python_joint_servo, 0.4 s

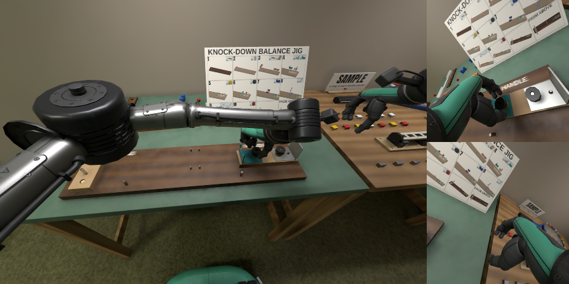R joints 90 97 -76 111 -105 63 -150, 474 -469 145, 0 0 -100, 98 -21 0, 46, tips 15 16 124, 24 78 126, 7 77 125, -10 40 66, -21 39 59. L joints 97 -10 -94 84 54 -97 107, 450 -174 73, 1 0 -100, -97 -25 -1, 34, tips 15 -22 124, 23 -72 125, 6 -71 125, -10 -40 66, -21 -40 59. Torso joints 231. Base. Head -5 38. Camera 146 -8 433, 69 -7 -72, -9 -100 1
right.servo_j([1.572, 1.690, -1.320, 1.939, -1.825, 1.097, -2.622])
right.gripper.move(0.046)
right.move_thumb(0.015, 0.016, 0.124)
right.move_index(0.024, 0.078, 0.126)
right.move_middle(0.007, 0.077, 0.125)
right.move_ring(-0.010, 0.040, 0.066)
right.move_little(-0.021, 0.039, 0.059)
left.servo_j([1.699, -0.169, -1.647, 1.459, 0.944, -1.693, 1.863])
left.gripper.move(0.034)
left.move_thumb(0.015, -0.022, 0.124)
left.move_index(0.023, -0.072, 0.125)
left.move_middle(0.006, -0.071, 0.125)
left.move_ring(-0.010, -0.040, 0.066)
left.move_little(-0.021, -0.040, 0.059)
torso.move(0.231)
base.move(0.000, 0.000, 0.000)
head.move(-0.088, 0.662)

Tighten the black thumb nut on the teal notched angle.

right.servo_j([1.571, 1.689, -1.320, 1.938, -1.825, 1.097, -2.622])
right.gripper.move(0.047)
right.move_thumb(0.015, 0.017, 0.124)
right.move_index(0.024, 0.077, 0.126)
left.servo_j([1.698, -0.171, -1.648, 1.456, 0.945, -1.693, 1.861])
left.gripper.move(0.027)
left.move_thumb(0.015, -0.026, 0.124)
left.move_index(0.023, -0.068, 0.124)
left.move_middle(0.006, -0.067, 0.125)
left.move_ring(-0.010, -0.041, 0.066)
left.move_little(-0.021, -0.040, 0.060)
